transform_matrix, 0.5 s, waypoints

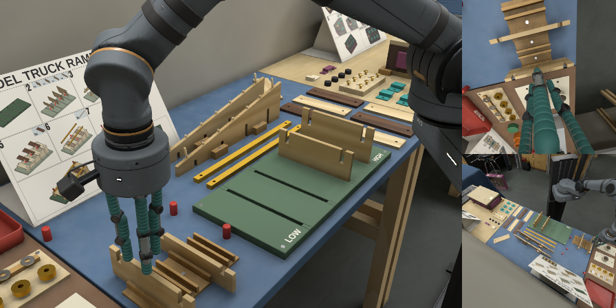R 618 154 87, 1 0 -100, -99 17 -1, 34. Base. Camera 487 691 572, -1 -87 -50, -100 1 0
matrix: -0.169 -0.986 0.007 0.618 -0.986 0.169 0.000 0.154 -0.002 -0.007 -1.000 0.087; gripper: 0.034
base: 0.000 0.000 0.000

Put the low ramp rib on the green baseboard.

matrix: -0.164 -0.987 -0.001 0.616 -0.987 0.164 0.000 0.154 0.000 0.001 -1.000 0.027
